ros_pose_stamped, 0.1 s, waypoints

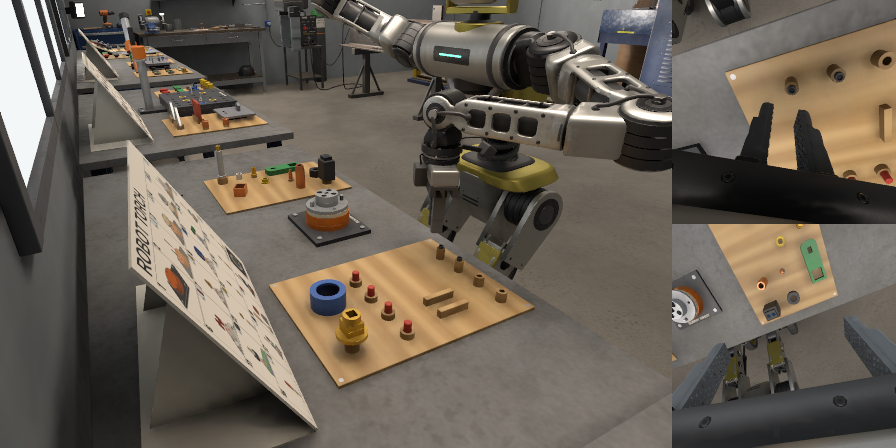R 367 -292 1141, 0 0 -100, -17 -99 0, 110. L 309 230 859, 0 -1 -100, 49 87 0, 22. Base. Camera 814 836 1236, -40 -81 -44, -89 45 -2
right_pose: {position: {x: 0.3674, y: -0.2918, z: 1.1410}, orientation: {x: 0.996, y: -0.085, z: 0.000, w: 0.001}}
right_gripper: {position: 0.1100}
left_pose: {position: {x: 0.3091, y: 0.2300, z: 0.8594}, orientation: {x: 0.256, y: 0.967, z: -0.003, w: 0.003}}
left_gripper: {position: 0.0218}
base: {forward: 0.0000, left: 0.0000, turn_left: 0.000}

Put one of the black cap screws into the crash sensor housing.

right_pose: {position: {x: 0.3679, y: -0.2921, z: 1.1411}, orientation: {x: 0.996, y: -0.085, z: 0.000, w: 0.002}}
left_pose: {position: {x: 0.3058, y: 0.2376, z: 0.8431}, orientation: {x: 0.256, y: 0.967, z: -0.001, w: 0.002}}
base: {forward: -0.0001, left: 0.0000, turn_left: 0.000}
